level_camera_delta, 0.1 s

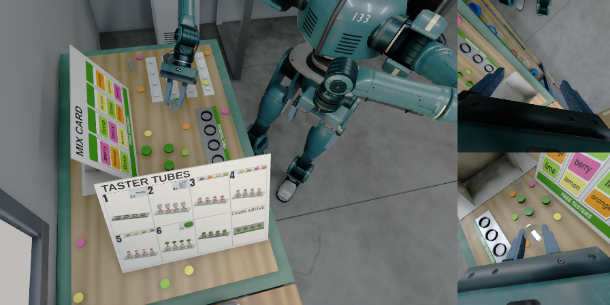R -107 823 651, -18 69 -70, -97 0 24, 32. L 278 680 470, 0 100 0, 78 0 -63, 110. Base. Camera 945, 8 86 50, 100 -9 0

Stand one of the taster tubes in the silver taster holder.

R546510470500485500492 L500500500 B500500500
